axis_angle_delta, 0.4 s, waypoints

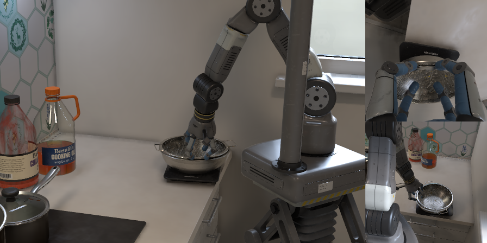R 285 197 955, 31 -10 -95, 90 34 26, 45, tips 0 -30 122, 30 0 122, 0 28 123, -28 0 123. Camera -1138 1142 1587, 81 -50 -30, -52 -85 2

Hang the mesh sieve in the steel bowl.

position: -0.3 0.1 0.1; rotation: -0.41 -0.91 0.12 0.6; gripper: 4.2; thumb: 0.0 0.2 0.1; index: -0.2 0.0 0.1; middle: 0.0 0.0 0.0; ring: 0.0 0.0 0.0
